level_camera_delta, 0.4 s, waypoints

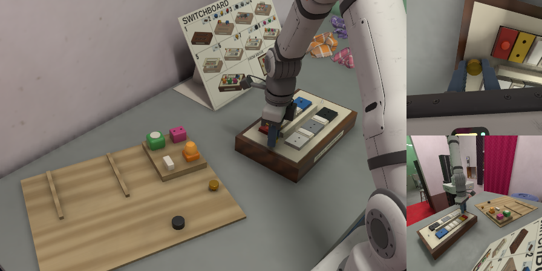R 176 712 881, 0 100 1, 40 0 92, 23. Base. Camera 788, -1 62 78, 100 1 0

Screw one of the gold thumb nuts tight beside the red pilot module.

R500499499500579500488 B500500500
